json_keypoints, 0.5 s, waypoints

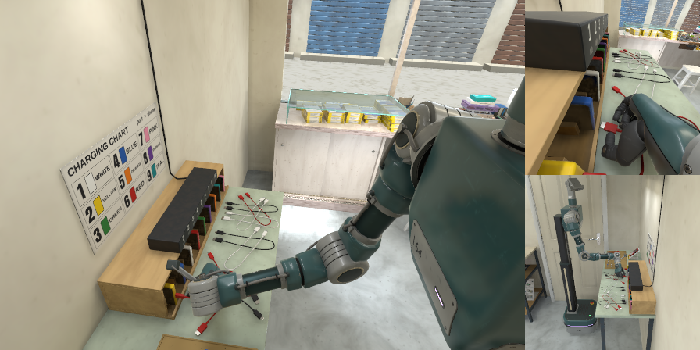R 523 -235 -3, 49 -15 -86, -29 -96 0, 13, tips 17 27 106, 18 66 106, 6 43 74, -10 40 66, -21 39 59. Base. Camera 291 280 731, 9 -84 -54, -99 -12 3
{"arm": {"points": [464.5, -216.4, 100.2, 528.0, -219.0, -2.9, 518.5, -250.3, -2.8], "thumb": [17.3, 26.9, 106.1], "index": [17.9, 66.0, 106.4], "middle": [5.8, 43.2, 74.1], "ring": [-9.7, 40.1, 66.0], "little": [-21.2, 39.1, 59.2]}, "base": [0.0, 0.0, 0.000]}

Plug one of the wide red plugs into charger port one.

{"arm": {"points": [464.2, -216.9, 96.3, 527.0, -221.3, -6.7, 519.3, -247.2, -6.8], "thumb": [17.3, 33.0, 106.2], "index": [16.9, 67.1, 107.5], "middle": [5.7, 43.8, 73.6], "ring": [-9.7, 40.4, 65.7], "little": [-21.0, 39.5, 59.1]}, "base": [-0.1, -0.3, 0.000]}
